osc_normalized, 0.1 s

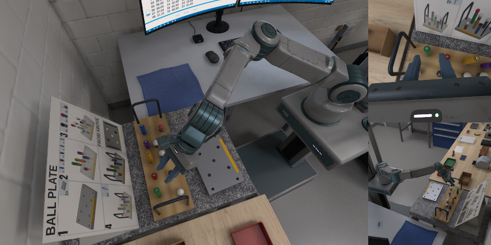R 780 28 1072, 60 12 -79, 19 -98 0, 36. Camera 793 221 1643, -20 -49 -85, -92 40 -2

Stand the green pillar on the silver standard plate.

[0.053, 0.019, -0.067, 0.000, -0.004, 0.022, 0.35]
